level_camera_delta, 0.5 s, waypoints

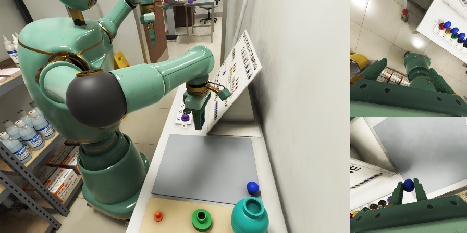R 40 397 472, 1 100 -1, -41 0 -91, 28. L -137 240 972, 0 100 0, 10 0 -99, 110. Camera 489, -7 61 79, 99 11 0

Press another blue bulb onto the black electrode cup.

R474497622500480500490 L500500500500500500500
